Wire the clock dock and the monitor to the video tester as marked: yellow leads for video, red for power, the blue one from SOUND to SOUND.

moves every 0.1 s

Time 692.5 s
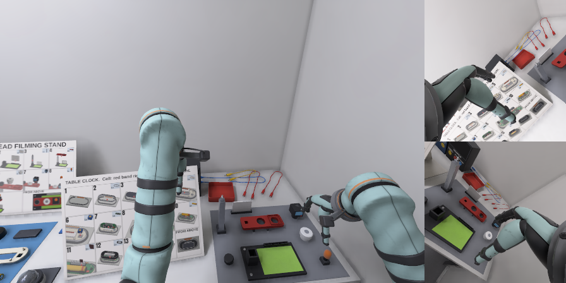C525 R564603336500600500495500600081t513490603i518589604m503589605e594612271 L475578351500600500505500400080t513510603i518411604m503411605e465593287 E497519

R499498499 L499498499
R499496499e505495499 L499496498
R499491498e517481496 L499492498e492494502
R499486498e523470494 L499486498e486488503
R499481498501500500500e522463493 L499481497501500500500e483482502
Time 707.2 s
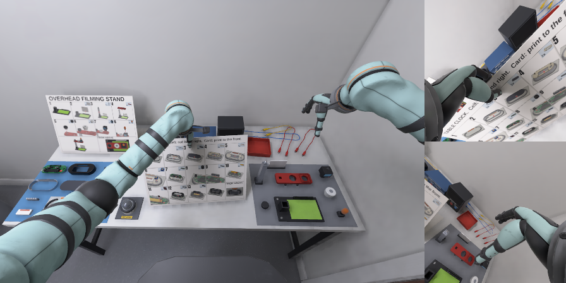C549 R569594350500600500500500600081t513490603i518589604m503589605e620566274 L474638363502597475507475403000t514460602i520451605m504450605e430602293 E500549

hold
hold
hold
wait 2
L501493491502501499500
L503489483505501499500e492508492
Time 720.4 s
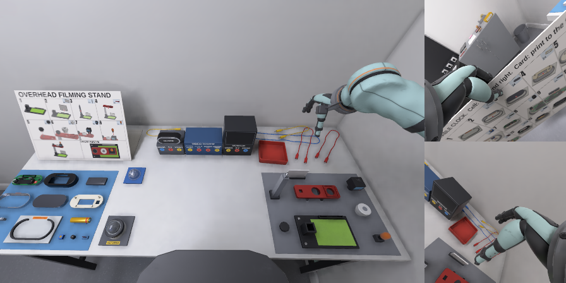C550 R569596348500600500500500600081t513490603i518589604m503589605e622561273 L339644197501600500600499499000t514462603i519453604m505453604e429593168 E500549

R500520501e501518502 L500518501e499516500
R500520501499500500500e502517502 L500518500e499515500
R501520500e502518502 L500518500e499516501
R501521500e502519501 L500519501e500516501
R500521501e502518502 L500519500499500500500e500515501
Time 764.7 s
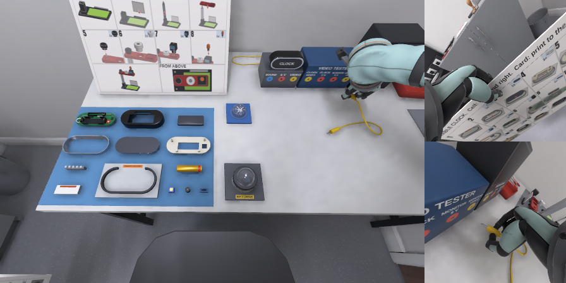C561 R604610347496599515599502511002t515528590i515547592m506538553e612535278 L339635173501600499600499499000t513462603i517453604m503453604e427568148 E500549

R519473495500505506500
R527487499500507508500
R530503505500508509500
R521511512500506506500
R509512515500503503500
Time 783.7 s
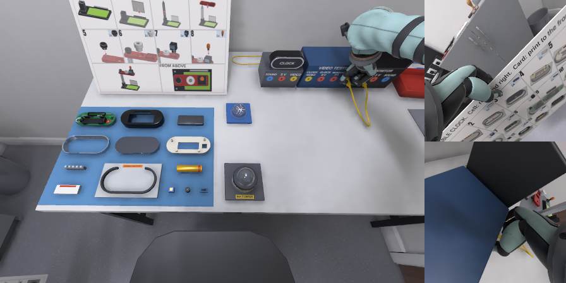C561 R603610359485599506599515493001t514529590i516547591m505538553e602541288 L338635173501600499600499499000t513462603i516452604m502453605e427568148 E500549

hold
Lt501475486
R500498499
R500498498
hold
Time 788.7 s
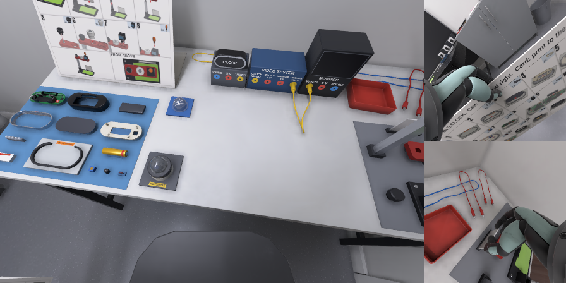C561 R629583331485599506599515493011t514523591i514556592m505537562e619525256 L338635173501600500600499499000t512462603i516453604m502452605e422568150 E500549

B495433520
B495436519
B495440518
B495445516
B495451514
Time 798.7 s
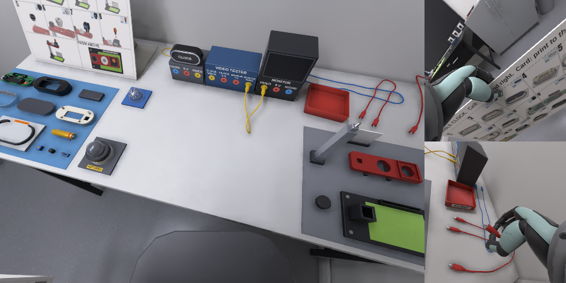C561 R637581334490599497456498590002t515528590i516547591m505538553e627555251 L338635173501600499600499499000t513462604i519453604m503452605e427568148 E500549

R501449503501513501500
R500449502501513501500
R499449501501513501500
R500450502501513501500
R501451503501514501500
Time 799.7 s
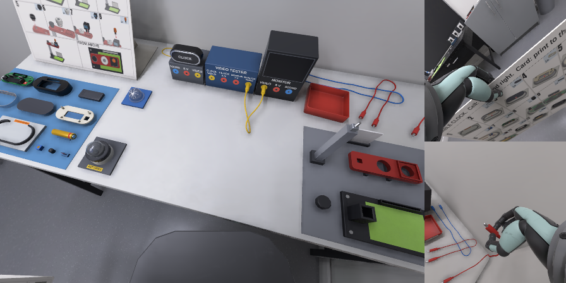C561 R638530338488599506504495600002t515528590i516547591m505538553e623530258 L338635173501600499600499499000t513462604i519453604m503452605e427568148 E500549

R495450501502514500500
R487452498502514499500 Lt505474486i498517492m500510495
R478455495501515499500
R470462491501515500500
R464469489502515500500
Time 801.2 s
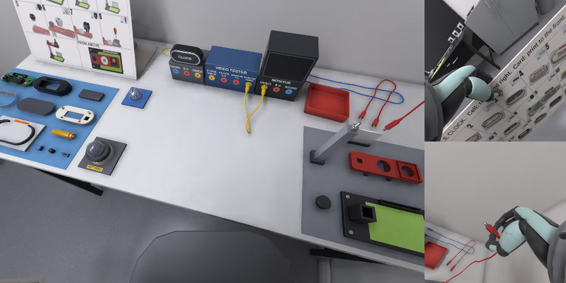C561 R610494331493599515551490585002t515528590i516547591m505538553e615512263 L338635173501600499600499499000t514462604i517452605m504453604e427568148 E500549

hold
hold
hold
hold
hold
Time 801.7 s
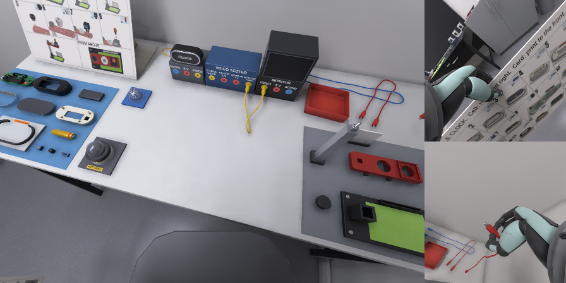C561 R610494331493599515551491586002t515528590i516547591m505538553e615512263 L338635173501600499600499499000t514462604i517452605m504453605e427568148 E500549

Lt502475485
hold
hold
hold
hold
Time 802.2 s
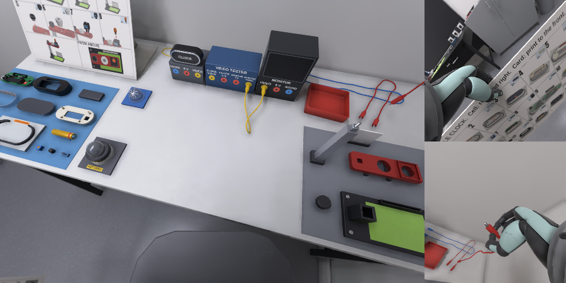C561 R610494331493599515551491586002t515528590i516547591m505538553e615512263 L338635173501600499600499499000t514462603i517452605m504453605e427568148 E500549

hold
hold
hold
B501504500
B501512500
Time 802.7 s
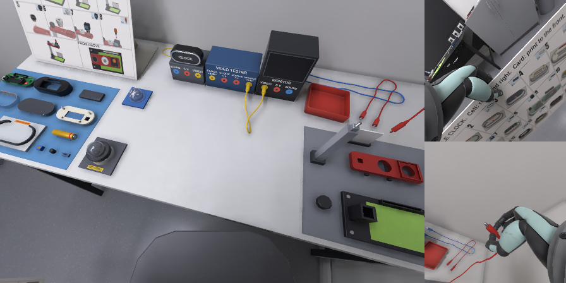C561 R610495331493599515551491586002t515528590i516547591m505538553e614512263 L338635173501600499600499499000t514462603i517452605m504453605e426568149 E500549

Lt501475486 B502520500
B504528500
B505535500
R496498501500500499500 B505542499
B506549499
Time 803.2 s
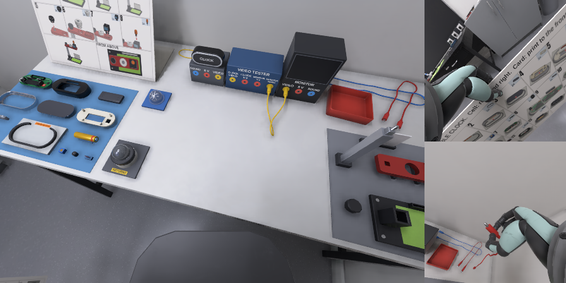C561 R609495331494599515551490586002t515528590i516547591m505538553e617512263 L338635173501600499600499499000t513462603i517452605m504453605e429568148 E500549

B507554500
B508559500
B508563499
B509566499
B509568500
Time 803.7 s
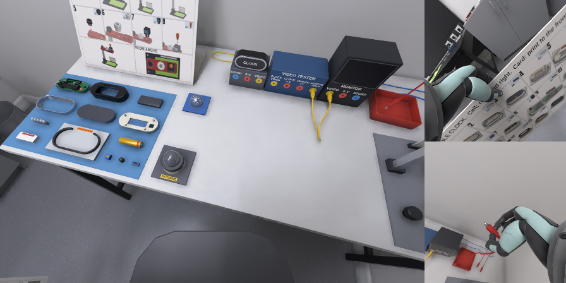C561 R609494331494599515551490586002t515528590i516547591m505538553e618512263 L338635173501600499600499499000t513462603i517452605m504453605e430568148 E500549

B509569500
B509570499
B509568499
B508566500
Rt502506498 B508563500
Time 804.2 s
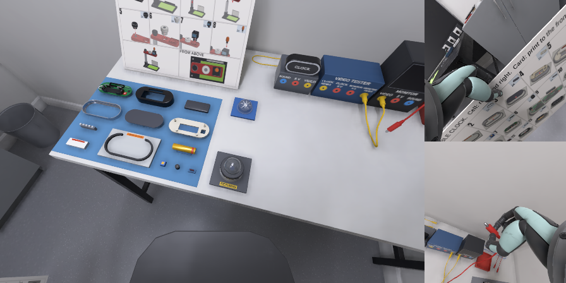C561 R609494331494599515551490585002t515528590i516547591m505538553e619512262 L339635173501600499600499499000t513462603i517452605m504453605e431568148 E500549

B508559499
B507554499
B506549500
R503499498 B505542500
B504535500
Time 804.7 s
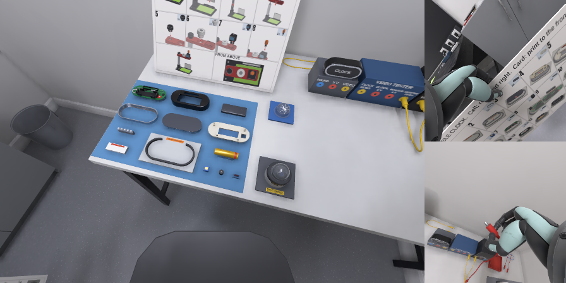C561 R610494331494599515551490585002t516528590i516547592m505538553e618512262 L339636173502600499600498499000t513462603i517452605m504453605e430568148 E500549

B504528500
B503520500
B502512499
hold
hold
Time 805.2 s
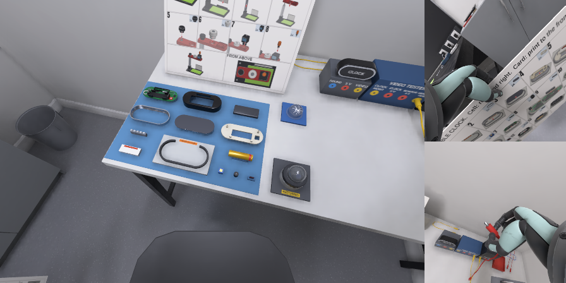C561 R610494331494599515551490585002t516528590i516547592m505538553e616512263 L339636173502600499600498499000t513462603i517452605m504453605e428568148 E500549

hold
hold
hold
hold
hold
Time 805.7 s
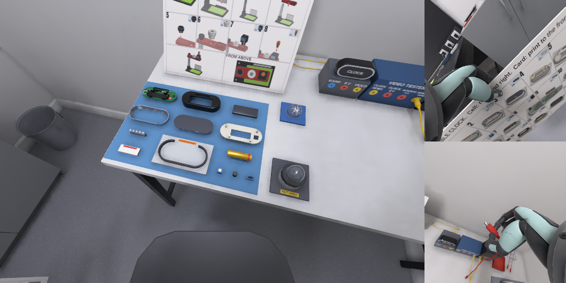C561 R609494331494599515551490586002t516528590i516547592m505538553e615512263 L339635173501600499600499499000t513462603i517452605m504453605e427568148 E500549

hold
hold
hold
hold
hold
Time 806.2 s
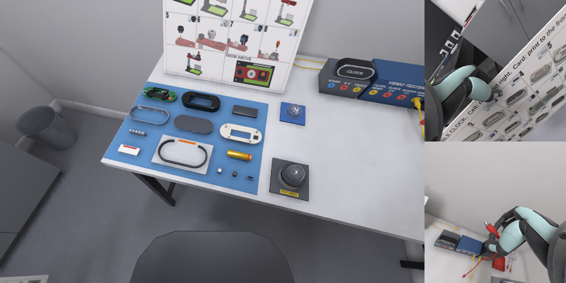C561 R609494331494599515551490586002t516528590i516547592m505538553e615512263 L338635173501600499600499499000t513462603i517452605m504453605e427568148 E500549

hold
hold
hold
E497499
E481496
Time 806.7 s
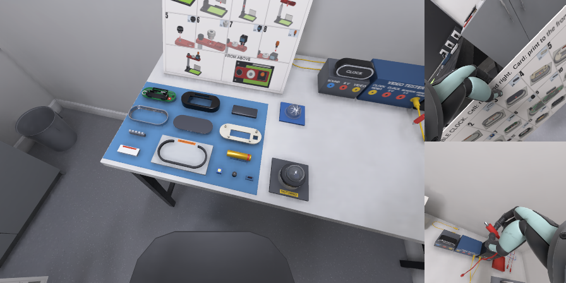C561 R609494332494599515550490586002t516528590i516547592m505538553e614512264 L339635172501600499600499500000t513462603i517452605m504453605e427568148 E500549

E459491
E444488
E448489
hold
hold
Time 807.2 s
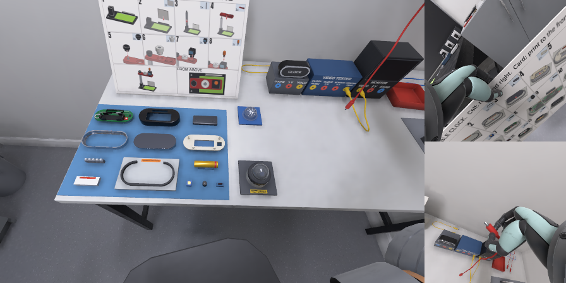C557 R583496354491599513530490595002t516528590i516547592m505538553e604514289 L356637137501600500597499523000t513462603i517452605m504453605e448570134 E486546

hold
hold
hold
hold
hold
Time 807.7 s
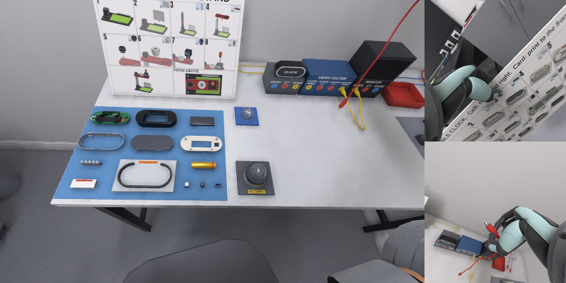C557 R581496355490599513529490595002t516528590i516547592m505538553e603514290 L357637136501600500597499523000t513462603i517452605m504453605e449570133 E486546

hold
hold
hold
hold
hold
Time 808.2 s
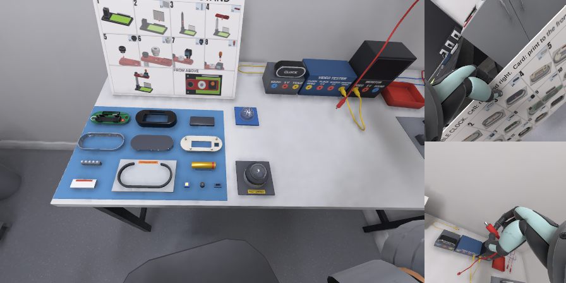C557 R581496355490599513529490595002t516528590i516547592m505538553e603514290 L357637136501600500597499523000t513462603i517452605m504453605e449570133 E486546

hold
hold
hold
Rt500505498i501494496
hold
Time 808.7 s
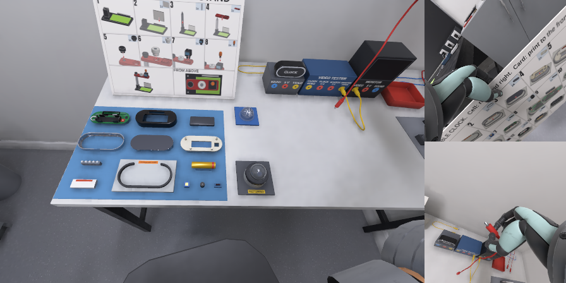C557 R581496355490599513529490595002t516528590i516547591m505538553e603514290 L357637136501600500597499523000t513462603i517452605m504453605e449570133 E486546

hold
hold
hold
hold
hold
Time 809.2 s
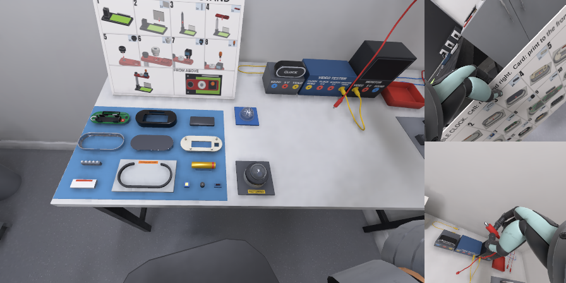C557 R581496355490599513529490595002t516528590i516547591m505538553e603514290 L357637136501600500597499523000t513462603i517452605m504453605e449570133 E486546

hold
Lt501476486m500508496
hold
hold
hold
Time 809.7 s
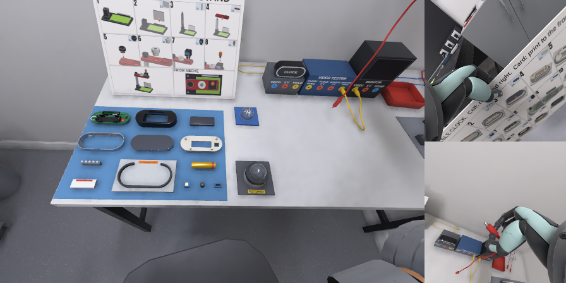C557 R581496355490599513529490595002t516528590i516547591m505538553e603514290 L357637136501600500597499524000t513462603i517452605m503453605e449570133 E486546

hold
hold
hold
hold
hold
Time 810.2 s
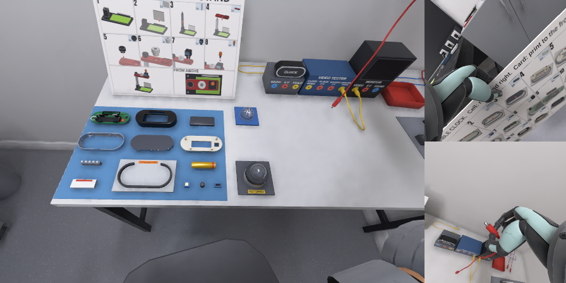C557 R581496355490599513529490595002t516528590i516547591m505538553e603514290 L357637136501600500597499523000t512462603i517452605m503453605e449570133 E486546

Ri500495498
hold
hold
hold
hold
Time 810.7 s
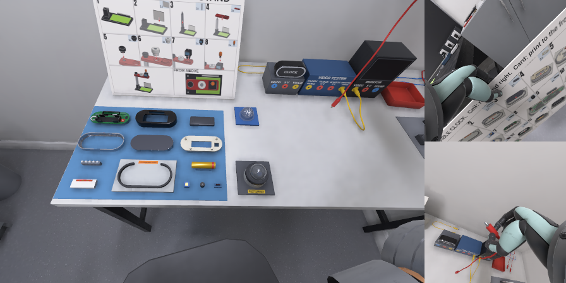C557 R581496355490599513529490595002t516528590i516547591m505538553e603514290 L357637136501600500597499523000t512462603i517452605m503453605e449570133 E486546

hold
R500500498
R497506495500503500500
R495514491500505500500
R492522486499507500500
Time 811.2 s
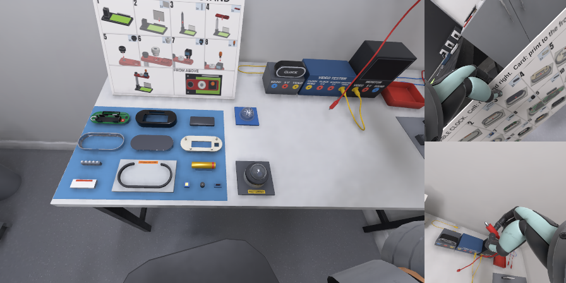C557 R580501352491599514534490594002t516528590i516547591m505538553e606515288 L357637136501600500597499523000t512462603i517452605m503453605e449570133 E486546

R490528482499509500500
R495532480499511501500
R502534479498512501500
R510533478498511501500
R517531479499510501500
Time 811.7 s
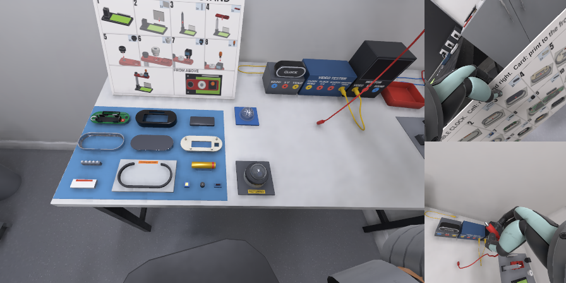C557 R580519342494599514552491585002t516528590i516547591m505538553e616518275 L357637136501600500597499523000t512462603i517452605m503453605e449570133 E486546

R523530479499510501500
R526530480498510501500
R526532484498510500500
R524535490498511500500
R520537497499513501500
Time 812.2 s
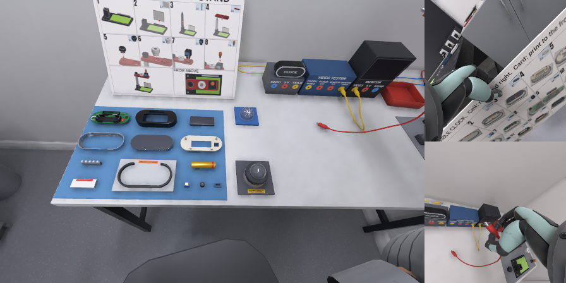C557 R593538334495599513569493572002t516528590i516547591m505538553e623519255 L357637136501600500597499523000t512462603i517452605m503453605e448570134 E486546

R516539503499515501500
R513539510499515501500
R511538514499514501500
R509538517499515500500
R508537518499515500500
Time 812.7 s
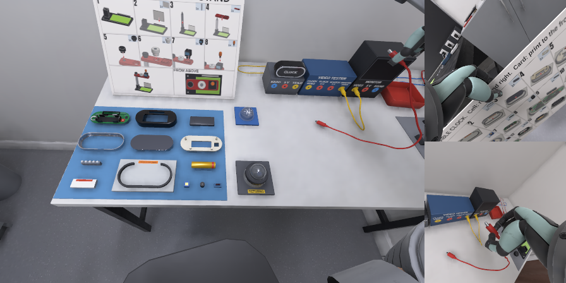C557 R600561341498599512586496550002t516528590i516547591m505538553e622520259 L357637136501600500597499524000t512462603i517452605m503453605e448570133 E486546

R507538517499515501500
R507538515500515501500
R508539515500515500500
R509539516500514500500
R508539517500514501500
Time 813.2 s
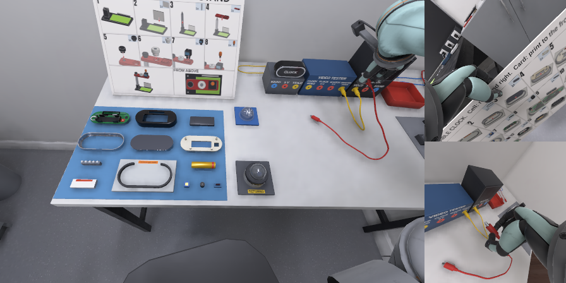C557 R605583349499599511597498524002t516528590i516547591m505538553e620527273 L357637136501600500597499523000t512462603i517452605m503453605e448570133 E486546

R507538517500514501500e490516527
R507537519500513500500
R505536522501511500500
R503534522501508500500
R501531521501506501500
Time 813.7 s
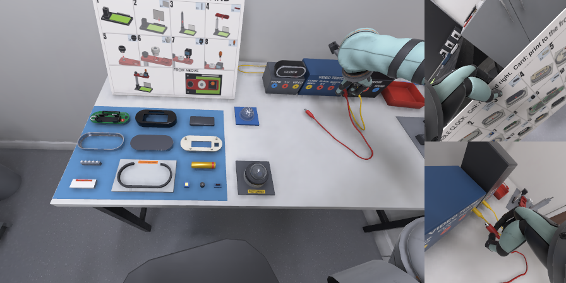C557 R608604360500599510600499503002t516528590i516547591m505538553e613538288 L357636136501600500597499523000t512462603i517452605m503453605e448569133 E486546

R500524518501504500500
R500517514501502500500t499506498
R500508508
R499501502
hold
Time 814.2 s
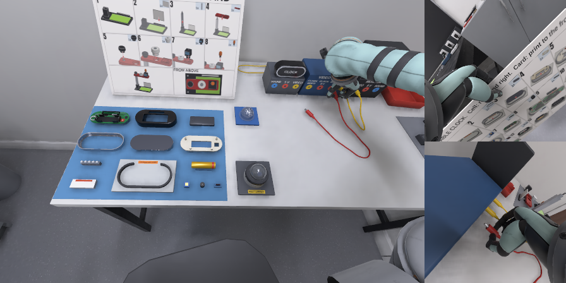C557 R608611366500599511600500500002t514528590i516547591m505538553e609544294 L357636136501600500597499523000t512462603i517452605m503453605e449569133 E486546

hold
R500498500499500500500
R500499502496502500500
R500500503493505500500
R500501503492506500500
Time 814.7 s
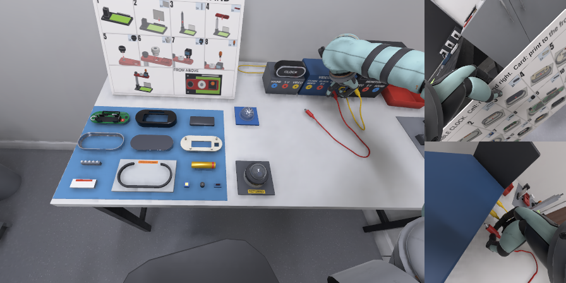C557 R608611367500600504600500495002t514528590i516547591m505538553e606546297 L357636136501600500597499523000t512462603i517452605m503453605e449570133 E486546

R500501503493506500500
R500499503495504500500
R501498503498501499500
R502498503
R501499503
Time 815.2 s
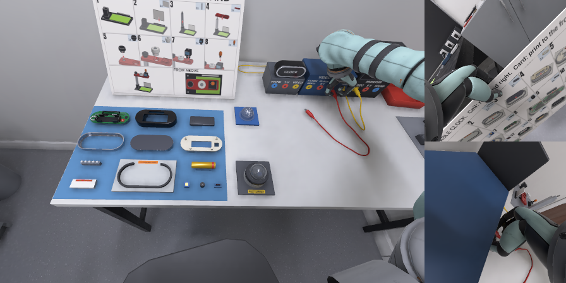C557 R608612368501600497600499491002t514528590i516547591m505538553e601548301 L357636136501600500597499523000t512462603i517452605m503453605e449569133 E486546

R500499503
R500498503
R500498502
hold
hold
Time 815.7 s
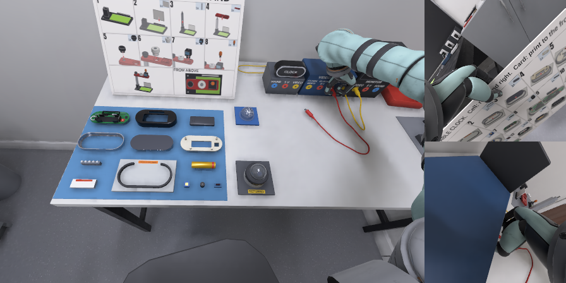C557 R608612370501600498600499491002t513528590i516547591m505538553e600549302 L357636136501600500597499523000t512462603i517452605m503453605e449569133 E486546

R499499502t502507496i501493496
R499499505t503512494i502489493
R499498507t504514492i503487491
R499498508t504515492i503486491
R499498509t504514493i502485491
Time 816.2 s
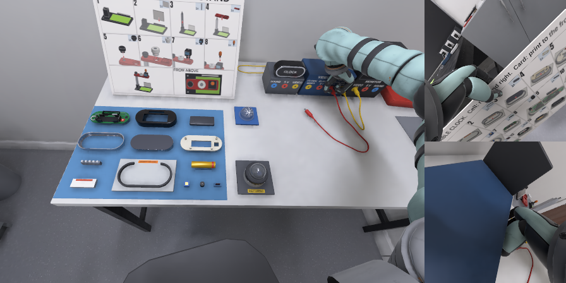C557 R608612373501600498600499491000t513530589i516547591m505538553e597550304 L357637136501600500597499524000t512462603i517452605m503453605e449570134 E486546

R499499508
R500499507
R500499506
R499499504
R499499501
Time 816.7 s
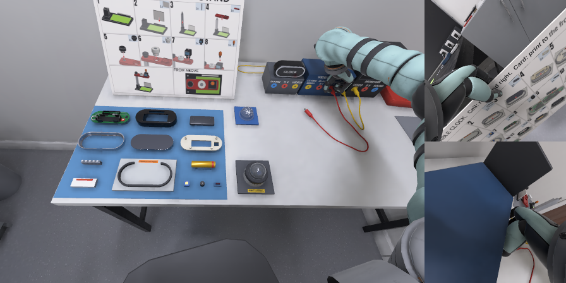C557 R608612373501600499600499491000t512530589i516547592m505538553e597550305 L357637136501600500597499524000t512462603i517452605m503453605e448570134 E486546

R499499499 Lt501477487
R499499499
R499499499
hold
hold
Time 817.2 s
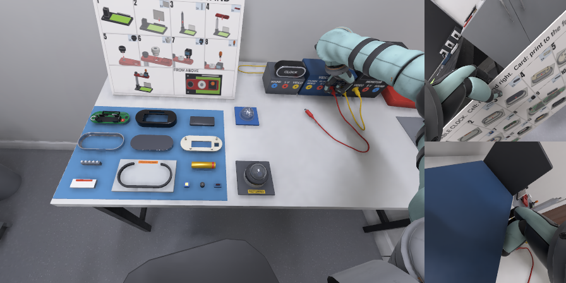C557 R608612372501600498600499491000t513530590i516547592m505538553e598550303 L357636136501600500597499523000t512462603i517452604m503453605e448570133 E486546

hold
R499499499
hold
R500499499500500500500
R500499499
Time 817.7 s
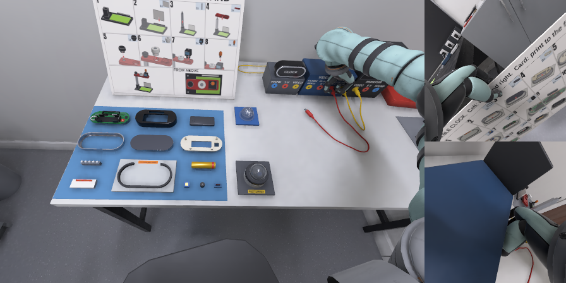C557 R608612372501600498600499491000t514530590i516547592m505538553e598549303 L357636136501600500597499523000t512462603i517452604m503452605e449570133 E486546

Rt502512494i502487492m500500499
Rt501508496i501492495
Rt500503499i500497499m500501500
Rt500499500i501500500m500500501
Ri500501500
Rt500498500i500501500
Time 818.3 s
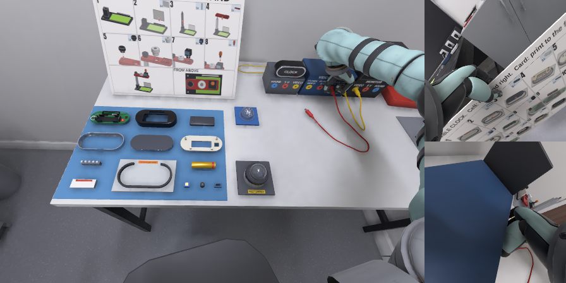C557 R608612372501600498600499491003t513527590i516549592m505538553e598549303 L357636136501600500597499523000t512462603i517452604m503452605e449569133 E486546

Ri500502500
Rt500494501i499507499m500500501
Rt501492501i499509499m500499504
Rt501492501i499506500m500499506
Rt501495500i499504500m500499506
R501498499i499503501m500500505
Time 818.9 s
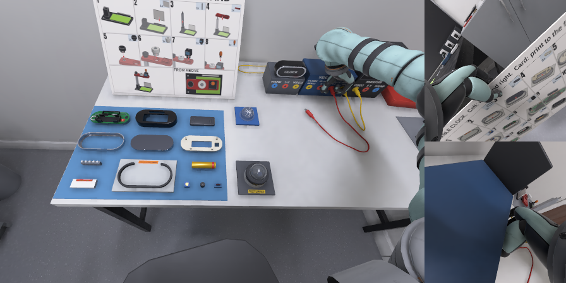C557 R608612372501600498600499491015t514518591i515555591m505536559e598549303 L357637136501600500597499523000t512462603i517452604m503452605e449569133 E486546

R501493496i499503500
R501486493
R501480491t500503500m500500501 Lt503476487i500519490
R501476488t500505500i500499500
R503476481
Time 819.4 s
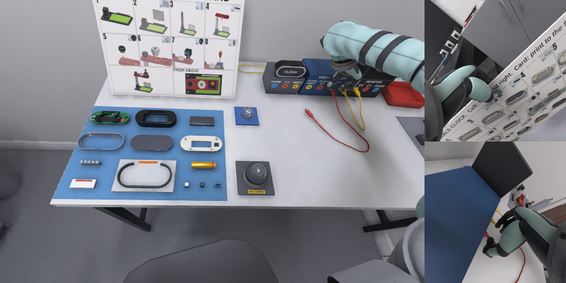C557 R608606369501600498600499491016t514519591i514558591m505537562e602544300 L357636135501600500597499523000t512462603i517452604m503452605e449569133 E486546

R506480477
R505488483 Li499518491
hold
Li499517492
Li497515493
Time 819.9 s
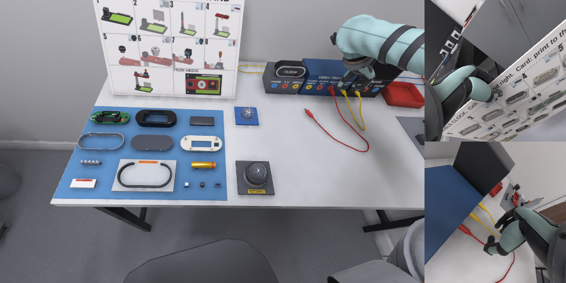C557 R609599362501600498600499491012t514522591i514557591m505536562e608540295 L357636136501600500597499524000t513462603i519453604m503452605e449570133 E486546

R500497499
R501490498e500494499 L500493499i501519490m500510495e497487495
R501481498e499487497 L500485499501500500500i502521489e495473490
R501477498e497484497 L500480498e494468488
R500480498e496484498 L500480498i500518490m501507496e496473490
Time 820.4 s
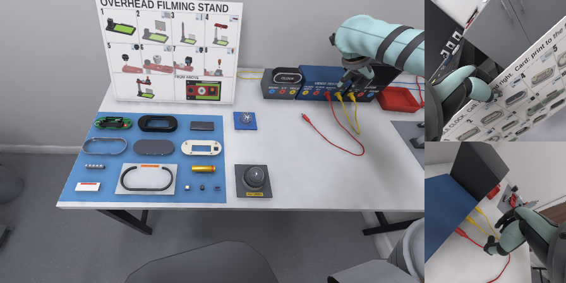C556 R609598364501600498600499491012t514522591i514557591m505536562e607539296 L356637138501600500597499524000t512462603i517453605m502453605e446565132 E486546

R500487500e496489500 L501484499i498516492m501507497e498484493
R500496501 L500491500499500500500
R499501501 L500496500i497513494m501508496
Lt504475487i494506497m501510495
hold
